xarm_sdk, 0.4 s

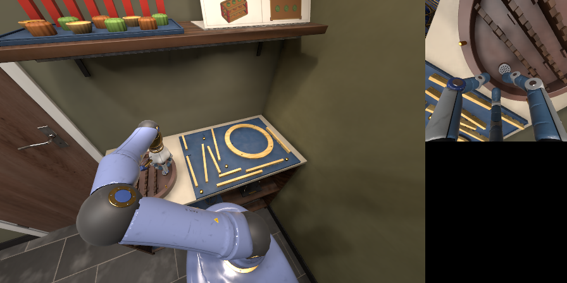R 459 216 929, 0 0 -100, 98 18 0, 26, tips 0 -21 146, 18 10 147, -18 11 146. Base. Camera 16 125 1531, 65 -23 -73, -33 -94 0
arm.set_servo_cartesian([459.4, 216.2, 929.2, -180.0, -0.1, 100.5])
arm.set_gripper_position(153)
arm.move_thumb(0.0, -20.9, 146.4)
arm.move_index(18.2, 10.4, 146.6)
arm.move_middle(-17.6, 10.5, 146.2)
base.move(0.0, 0.0, 0.0)

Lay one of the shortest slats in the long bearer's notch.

arm.set_servo_cartesian([488.4, 185.6, 929.3, -180.1, 0.0, 82.8])
arm.move_thumb(0.0, -20.6, 146.4)
arm.move_index(17.8, 10.5, 146.8)
arm.move_middle(-17.3, 10.3, 146.2)
base.move(-0.1, 0.2, 0.0)
